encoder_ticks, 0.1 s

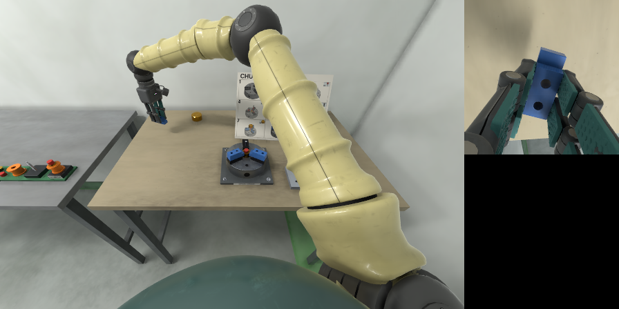R joints 119 5 48 65 -46 -73 -5, 904 49 101, 1 0 -100, -73 68 -1, 24. Torso joints 530. Base. Head -21 44. Camera 127 -30 523, 67 -26 -69, -36 -93 0
3402,2109,2599,2791,1524,1223,1993,24,530,0,0,2048,1811,2546

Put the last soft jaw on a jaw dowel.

3415,2118,2596,2811,1533,1223,2017,0,530,0,0,2048,1813,2546
